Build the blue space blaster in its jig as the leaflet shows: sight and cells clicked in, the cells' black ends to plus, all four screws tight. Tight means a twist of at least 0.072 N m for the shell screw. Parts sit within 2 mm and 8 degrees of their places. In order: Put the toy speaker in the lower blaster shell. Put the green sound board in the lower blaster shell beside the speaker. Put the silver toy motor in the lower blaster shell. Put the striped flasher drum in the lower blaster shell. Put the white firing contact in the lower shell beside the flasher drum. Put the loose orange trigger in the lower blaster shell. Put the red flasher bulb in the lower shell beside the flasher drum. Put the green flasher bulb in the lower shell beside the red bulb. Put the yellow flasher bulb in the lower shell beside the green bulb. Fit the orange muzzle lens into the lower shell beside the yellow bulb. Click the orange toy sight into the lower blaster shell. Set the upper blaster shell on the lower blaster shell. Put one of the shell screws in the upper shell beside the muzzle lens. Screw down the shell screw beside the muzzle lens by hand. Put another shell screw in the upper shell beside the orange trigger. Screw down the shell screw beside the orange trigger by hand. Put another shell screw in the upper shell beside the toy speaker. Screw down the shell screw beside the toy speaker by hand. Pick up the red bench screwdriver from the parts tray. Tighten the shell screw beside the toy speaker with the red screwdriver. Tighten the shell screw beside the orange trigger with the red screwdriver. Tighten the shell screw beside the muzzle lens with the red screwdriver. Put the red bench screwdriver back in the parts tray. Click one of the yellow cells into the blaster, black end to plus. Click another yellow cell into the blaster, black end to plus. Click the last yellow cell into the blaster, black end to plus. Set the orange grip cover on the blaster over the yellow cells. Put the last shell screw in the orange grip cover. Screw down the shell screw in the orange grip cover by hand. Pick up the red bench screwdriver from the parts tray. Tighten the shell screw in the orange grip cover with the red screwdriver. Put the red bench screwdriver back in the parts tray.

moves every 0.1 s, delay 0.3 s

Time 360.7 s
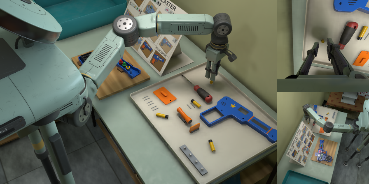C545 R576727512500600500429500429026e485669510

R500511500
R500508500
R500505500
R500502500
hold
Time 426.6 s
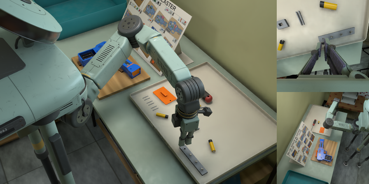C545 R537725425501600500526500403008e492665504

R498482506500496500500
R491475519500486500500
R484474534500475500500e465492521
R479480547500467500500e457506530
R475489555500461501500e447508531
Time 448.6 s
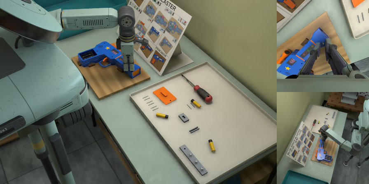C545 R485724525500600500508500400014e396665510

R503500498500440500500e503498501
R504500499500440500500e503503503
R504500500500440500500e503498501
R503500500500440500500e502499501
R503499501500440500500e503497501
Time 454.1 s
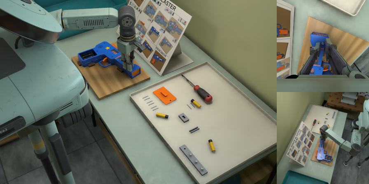C545 R486724526500600500446500416014e397665511

R501500496500441500500e501501501
R502500497500441500500e502500501
R503500498500441500500e502501502
R503500498500441500500e503499501
R503500498500442500500e503502502
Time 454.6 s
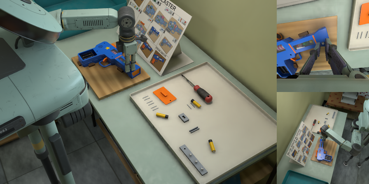C545 R486724524500600500549500413014e396665510

R503500499500440500500e503500501
R504500501500440500500e502501502
R503500501500441500500e503500502
R503500501500444500486
R502500501500461500500e502495499
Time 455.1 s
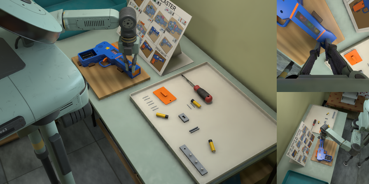C545 R487725523500600500600500490014e398665511

R501500501500481500500e501503501
R500500500500498500500
R500500500500509500500
R499500499500529500500
R498500499500548500500
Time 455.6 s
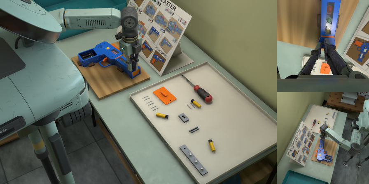C545 R488724524500600500570500572008e399664511

R497500499500558500500
R496500500500558500500e499525507
R496500500500559500500e498524506
R497500501500560500500e499521505
R497500502500559500500e500511502
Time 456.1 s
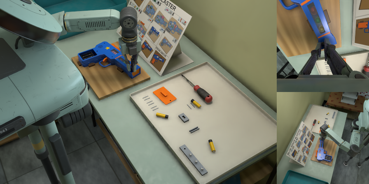C545 R487724523500600500598500520008e398671513

R497500503500560500500e497495497
R498500503500559500500e497494497
R498500503500559500500e499499499
R499500504500560500500e500497499
R500500504500560500500
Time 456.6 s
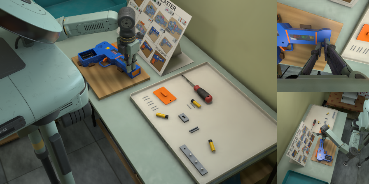C545 R486724524500600500563500423008e397678515

R501500504500559500500e502500501
R501500503500558500500e503499501
R502500503501559500500
R503500502501560500500e503498501
R503500502500560500500e502495500
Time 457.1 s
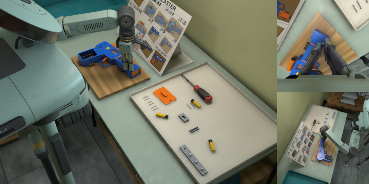C545 R486725525500600500472500404008e397678515

R503500501500558500500e502499501
R503500500500559500500e503498501
R503500500500560500500
R503500499500559500500e503502502
R503500498500559500500e502496500
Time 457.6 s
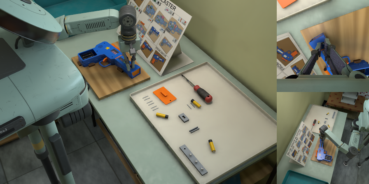C545 R487725526500600500401500489008e398678515

R502500497500559500500
R501500497500556500500
R501500498500536500500
R500500499500513500500
hold
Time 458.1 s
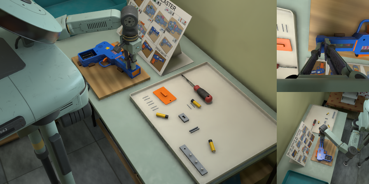C545 R489725526500600500435500576008e400678516

hold
R500500500500500500514
R500500500500500500507
hold
hold
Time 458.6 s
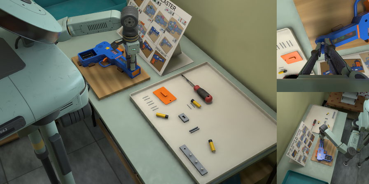C545 R489725525500600500472500596008e401681517

R500499500
R500494500
R500487500
R500484500
R500486500
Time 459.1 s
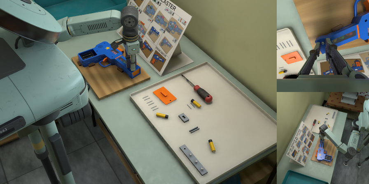C545 R489724525500600500472500596015e401681517

R500493500
R500497500
hold
hold
R503500493500495500503
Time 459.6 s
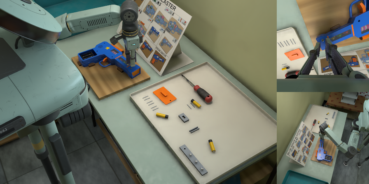C545 R489718525500600500472500596015e401678517

R508500483500487500500
R515499468500476500500e511481500
R521499455500466500500
R525498446500459500500
R527498442499456500500
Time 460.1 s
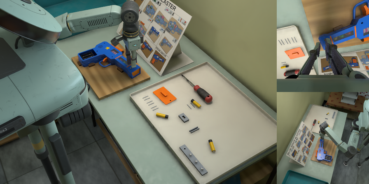C545 R490718523500600500467500595015e402676517

R527498441499456499500
R527498440499455499500e544486505
R527498440499454499500e552499509
R528499441499455499500e559507510
R528499439499454500500e566510507
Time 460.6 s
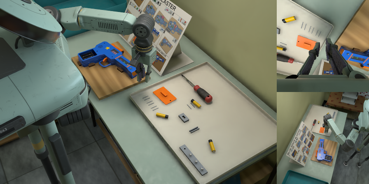C545 R503717495500600501412499547018e416660517

R527498440499455500500e568507500
R527498441499455499500e569507493
R528498440499454499500e570505486
R527499441499455499500e567502478
R527500441499455500500e565501472
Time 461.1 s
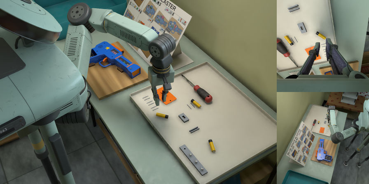C545 R517716467500600500403500475018e448661520

R527503443499456499500e562506468
R526507445500458499500e557507466
R521514454500465499500e546510470
R516520465499473499500e532508476
R510521480499484499500
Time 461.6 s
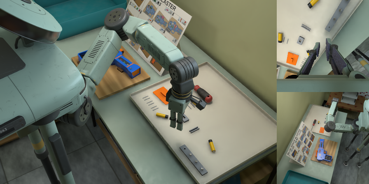C545 R533716434500600500459500409018e484662509

R505517491499493499500
R502510498
R501504500499499500500
hold
R500500500500500500500
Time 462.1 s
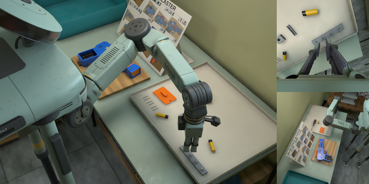C545 R541724418500600501499501400018e499665498

hold
hold
hold
R500506500
R500512500
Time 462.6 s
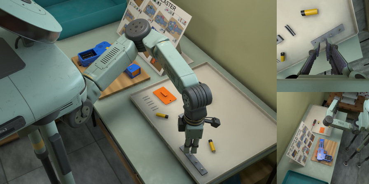C545 R541726418500600500500500400018e499666498

R500515500
R499515500
R499514500
R500512500
R500508500
